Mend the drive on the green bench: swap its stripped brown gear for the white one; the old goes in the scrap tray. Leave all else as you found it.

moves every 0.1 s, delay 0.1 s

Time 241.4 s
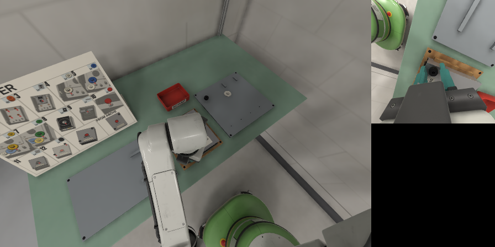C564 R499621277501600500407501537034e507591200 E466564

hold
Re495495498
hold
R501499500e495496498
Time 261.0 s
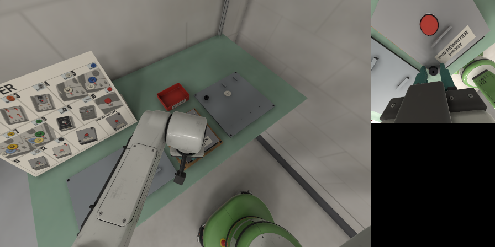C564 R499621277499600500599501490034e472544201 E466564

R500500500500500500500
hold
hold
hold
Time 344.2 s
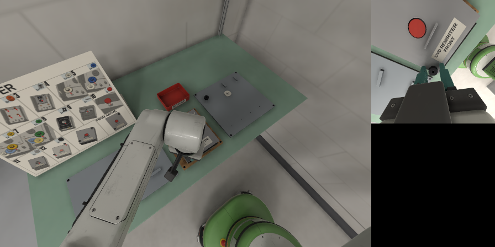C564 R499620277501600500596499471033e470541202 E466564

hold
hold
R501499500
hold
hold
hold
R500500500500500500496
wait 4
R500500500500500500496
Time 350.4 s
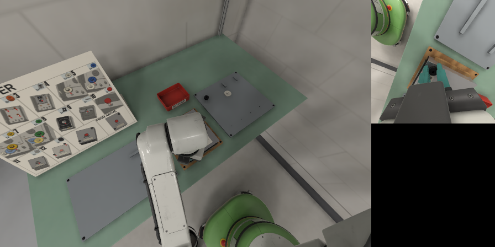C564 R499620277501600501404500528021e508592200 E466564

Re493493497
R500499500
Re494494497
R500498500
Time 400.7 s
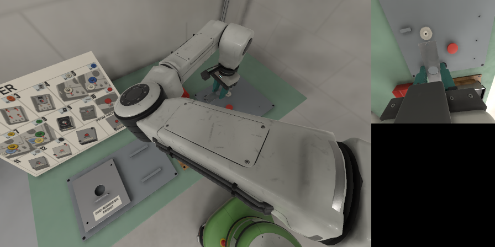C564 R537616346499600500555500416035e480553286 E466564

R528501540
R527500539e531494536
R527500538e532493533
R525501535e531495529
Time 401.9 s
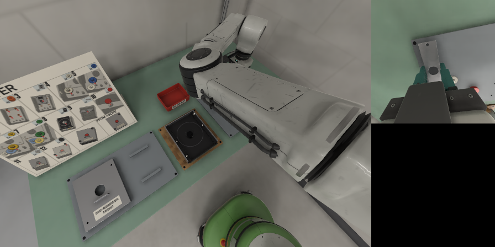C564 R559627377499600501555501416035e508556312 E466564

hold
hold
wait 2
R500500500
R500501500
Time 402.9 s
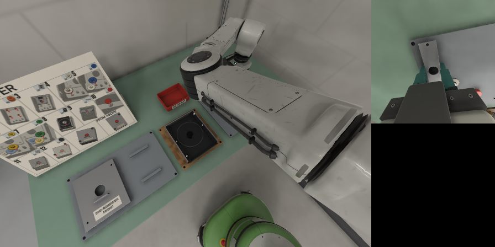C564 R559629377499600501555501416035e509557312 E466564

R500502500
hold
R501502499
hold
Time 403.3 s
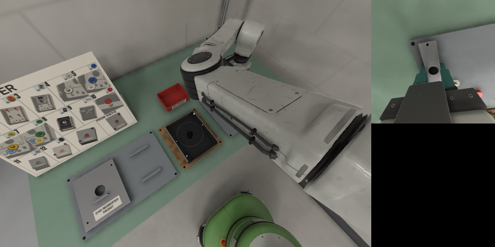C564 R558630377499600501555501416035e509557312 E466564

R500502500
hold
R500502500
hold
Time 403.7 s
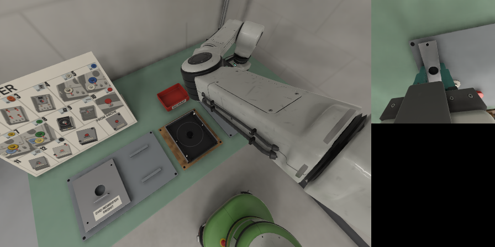C564 R558631377499600501555501416035e509558312 E466564

R500502500
R500499500
hold
hold
R500500500
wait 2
R500499500500500500514
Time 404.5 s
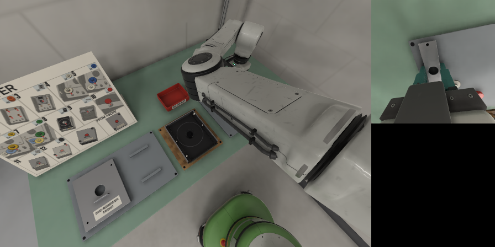C564 R558631377499600500555501416035e509558312 E466564

R500499500500500500512
hold
R500499499
hold
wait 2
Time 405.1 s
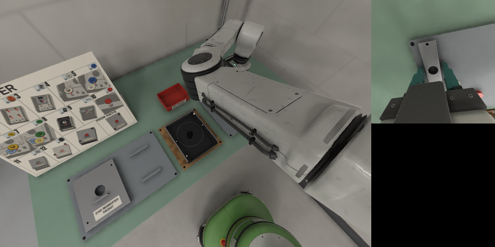C564 R558631377499600501555501416047e509558312 E466564

hold
R501495500
R501490501
R500483500
R499478498500500500492
R496475490
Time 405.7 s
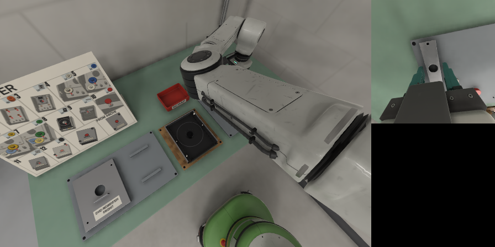C564 R559627377499600501555501416047e508556312 E466564

R494476481
R489482469500500500492
R486489461499500500492e470499476
R485495456499500500492e469501472
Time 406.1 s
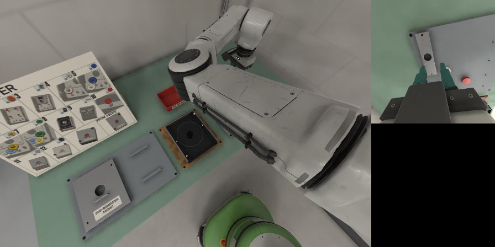C564 R556618369499600501555501416036e501554308 E466564

R485497456499500500492
R484496455499500500492
R483495455500500500495
R484495455
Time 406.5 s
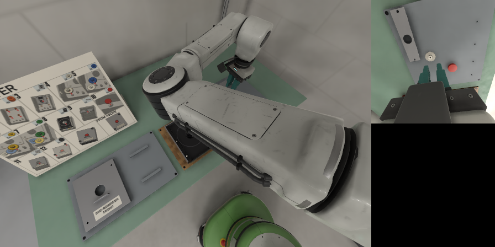C564 R549616351499600501555501416020e488555296 E466564

R484496454e476500465
R483495456e477498464
R481495457e479497462
R480497457e480498459
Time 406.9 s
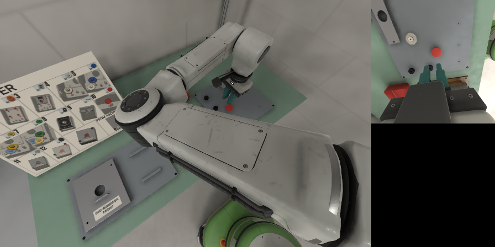C564 R542613333499600502555502416018e478555281 E466564

R478500456e481498455
R478501456e483497452
R478500457499500500500e486494450
R479501458
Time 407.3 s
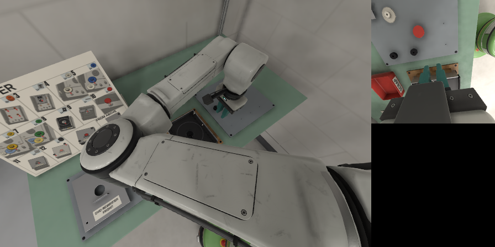C564 R533612315499600501555502416018e470554262 E466564

R479501459
R480500460
R480499462
R481498466
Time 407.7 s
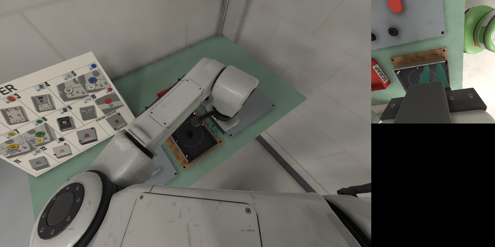C564 R524613298499600501555501416018e466551240 E466564

R483499470
R487502474
R490505479
R494509488
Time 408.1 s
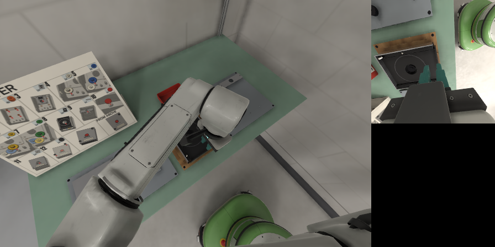C564 R517613285499600501555501416018e466546221 E466564

R496512496
R499512499
R500508499
hold
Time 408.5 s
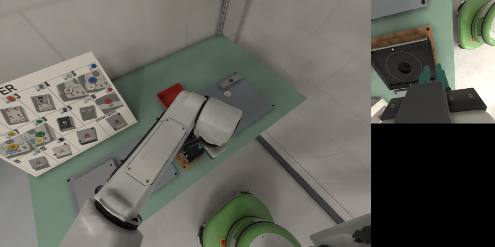C564 R515618282499600501555501416018e467547216 E466564

hold
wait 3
R501501500500500500495
R501502500
R501503500
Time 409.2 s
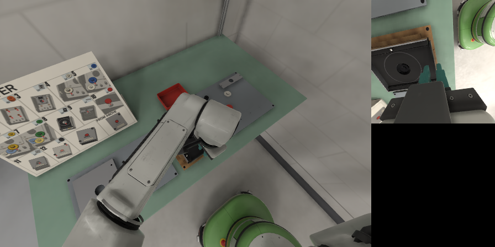C564 R516619281499600501555501416018e467547216 E466564

R500503499500500500505
R501504499500500500515
R501504499
R501503499
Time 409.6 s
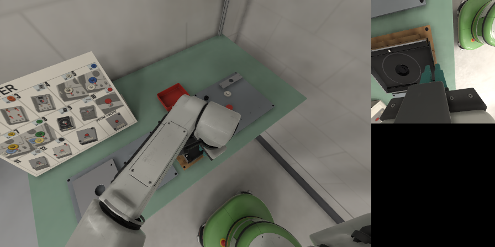C564 R516620281499600501555501416013e468548215 E466564

R500503499
R500504499500500500493
R500504499500500500492
R500504500
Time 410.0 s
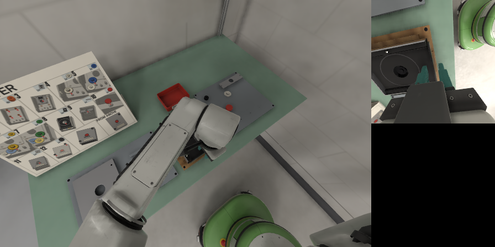C564 R516622281499600501555501416028e468549215 E466564

R500504500
R500504500
R500504500500500500493
R501503500
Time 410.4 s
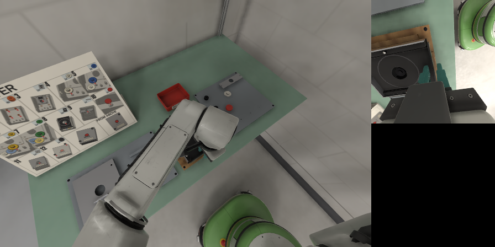C564 R516624281499600501555501416020e468550215 E466564

R501502500
hold
R500501500
R500501500
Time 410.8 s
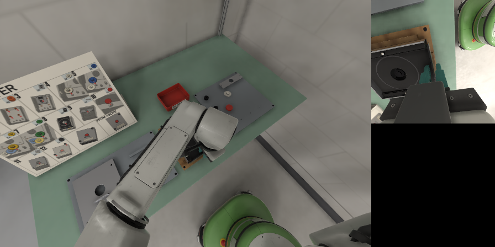C564 R516625281499600501555501416013e468550215 E466564

R500501499
R500501499
R500500500
hold
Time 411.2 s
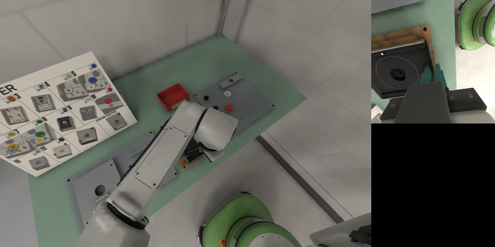C564 R516625281499600501555501416013e469550215 E466564

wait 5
R500499499
R500499499500500500487
hold
hold
hold
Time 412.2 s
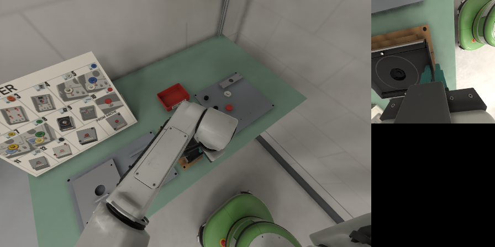C564 R516625281499600501555501416012e469550215 E466564

hold
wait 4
R500498500
hold
R500497500
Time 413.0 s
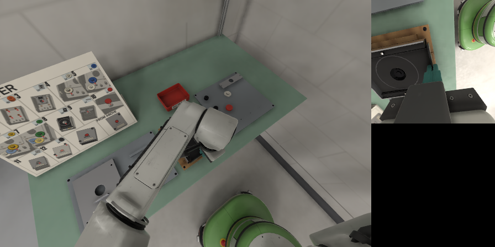C564 R516625281499600500555501416003e469550215 E466564

hold
R501497500
R501497500
R500497500
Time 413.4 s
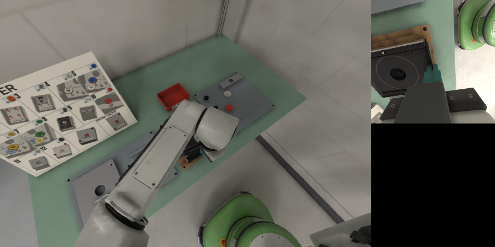C564 R516624281499600500555501416003e468550215 E466564

R499497500
R499497500
R500496500
R500496500
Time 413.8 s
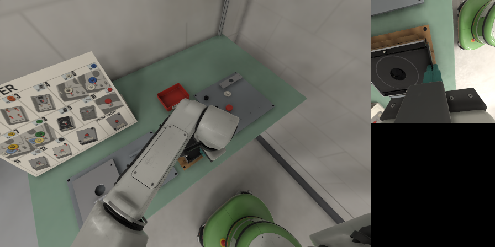C564 R516623281499600500555501416003e468549215 E466564

R500495500
R500494500
R500494501
R500494501
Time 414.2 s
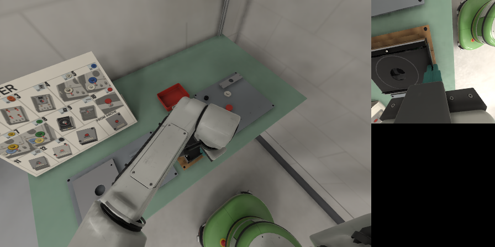C564 R516621281499600500555501416003e468548215 E466564

R501495500
R501494499
R500494500
R500494500
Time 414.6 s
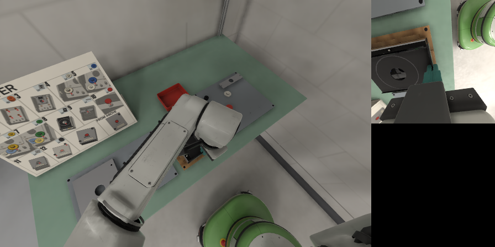C564 R516619281499600500555501416003e467547215 E466564

R500494500
R500494500
R500494500
R500495500
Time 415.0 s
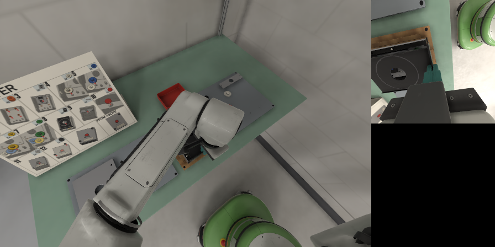C564 R516616281499600500555501416003e467546215 E466564

R500496500
hold
hold
hold
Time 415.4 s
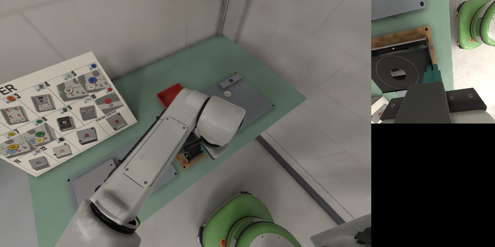C564 R516615281499600500555501416003e467545215 E466564

R497497498
R494494495
R489492492
R484493490
R477496487
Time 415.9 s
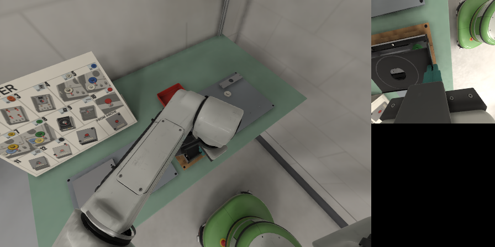C564 R513613279499600500555501416003e467542212 E466564

R472499484
R470499482
R469499481
R468500480
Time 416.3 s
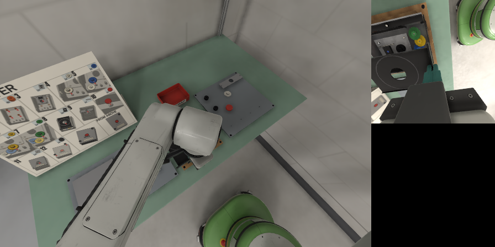C564 R503612273500600500555501416003e471535199 E466564

R467500480
R467500480
R467500480
R468500480
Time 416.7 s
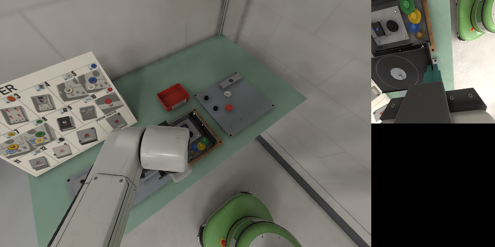C564 R489612265500600500555501416003e477529187 E466564

R468501481
R470505482
R473510485
R482517490
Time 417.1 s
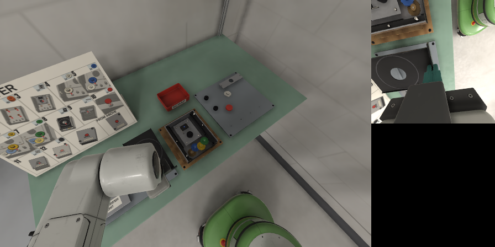C564 R476613257500600500555501416003e482526180 E466564

R491522496
R498522499
R499518500
R500513500
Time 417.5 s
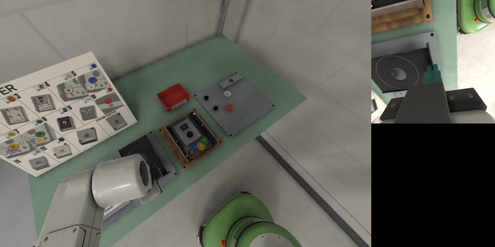C564 R471621254500600500555501416003e483530179 E466564

R500510500
hold
hold
hold
